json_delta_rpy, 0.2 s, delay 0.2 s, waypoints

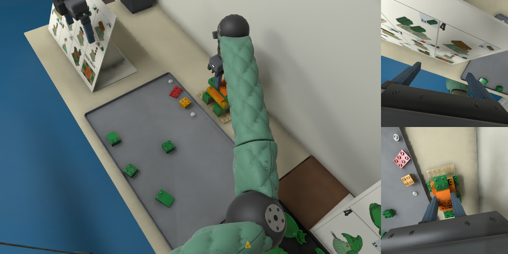R 929 63 889, 0 0 -100, 99 -16 0, 30. L 671 465 997, 0 0 -100, 0 -100 0, 110. Camera 383 -284 1594, 41 35 -84, 71 -70 5

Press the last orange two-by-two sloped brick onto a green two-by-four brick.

{"right": {"position": {"x": 0.0, "y": 0.0, "z": -6.0}, "rotation": {"roll": 0.2, "pitch": -0.3, "yaw": 0.7}, "grip": 0.00}, "left": {"position": {"x": 0.1, "y": 0.1, "z": 0.0}}}
